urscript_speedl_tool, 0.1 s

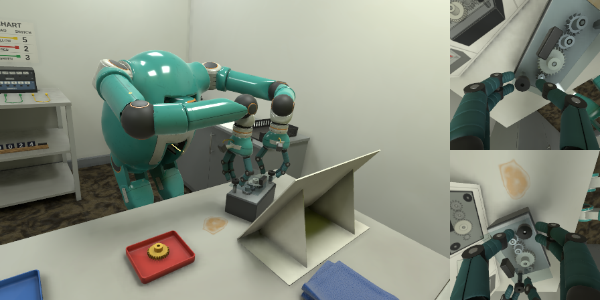R 72 393 788, -1 100 -1, -66 0 75, 34, tips 0 -27 145, 12 24 146, -12 24 146. L 198 395 872, -1 100 0, -100 -1 9, 34, tips 0 26 146, 12 -25 147, -12 -26 147. Base. Camera 519, 3 35 93, 100 -9 0

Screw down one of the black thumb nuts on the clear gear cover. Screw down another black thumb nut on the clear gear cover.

speedl(in_tool([0.000, 0.000, 0.000, 0.03, 0.00, -2.18]), a=5) # right
rq_move(186) # right
set_thumb([0.000, 0.000, 0.000]) # right
set_index([0.000, 0.000, 0.000]) # right
set_middle([0.000, 0.000, 0.000]) # right
speedl(in_tool([0.006, -0.002, -0.001, 0.01, -0.03, -2.19]), a=5) # left
rq_move(185) # left
set_thumb([0.000, 0.000, 0.000]) # left
set_index([0.000, 0.000, 0.000]) # left
set_middle([0.000, 0.000, 0.000]) # left
set_base([0.000, 0.000, 0.00])
